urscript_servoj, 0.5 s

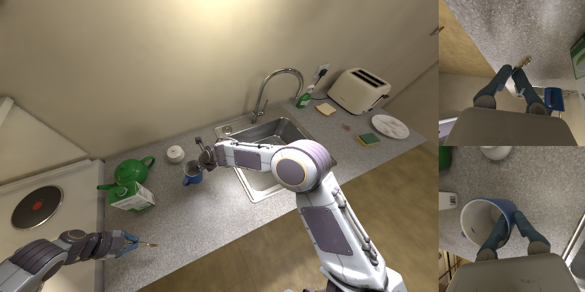R joints 119 2 26 80 10 -19 -21, 523 -61 1040, 33 29 -90, 42 -90 -14, 3. L joints 127 51 26 106 34 -38 37, 341 248 1019, -16 -47 -87, 95 -31 0, 1. Torso joints 598. Base. Camera 225 -27 1628, 51 -21 -83, -39 -92 0
servoj([2.0751, 0.0320, 0.4594, 1.3975, 0.1707, -0.3263, -0.3667]) # right
rq_move(244) # right
servoj([2.2157, 0.8825, 0.4471, 1.8568, 0.5896, -0.6645, 0.6400]) # left
rq_move(250) # left
set_torso([0.598])
set_base([0.000, 0.000, 0.0000])

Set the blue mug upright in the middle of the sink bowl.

servoj([2.0765, 0.0366, 0.4595, 1.3984, 0.1679, -0.3286, -0.3680]) # right
rq_move(255) # right
servoj([2.2140, 0.8812, 0.4486, 1.8563, 0.5884, -0.6641, 0.6414]) # left
rq_move(255) # left
set_base([0.000, -0.076, -0.0016])
